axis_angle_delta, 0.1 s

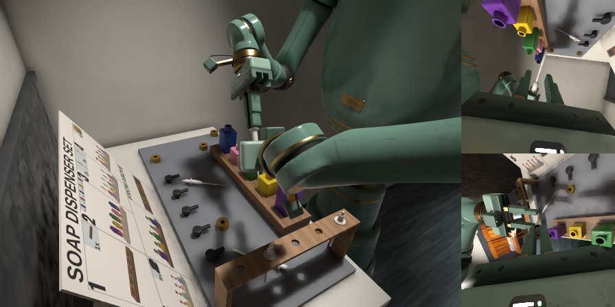R 397 -38 254, 24 67 -71, 0 -73 -69, 9. L 416 14 216, -30 -81 -50, 94 -35 0, 28. Base. Camera 687 368 493, -42 -73 -54, -88 48 4

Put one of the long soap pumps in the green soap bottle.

right position: 0.0 0.0 0.0; rotation: -0.50 -0.75 -0.44 0.1; gripper: 0.0
left position: 0.5 2.3 1.2; rotation: 0.67 -0.53 -0.52 1.9
base: 0.0 0.0 0.0
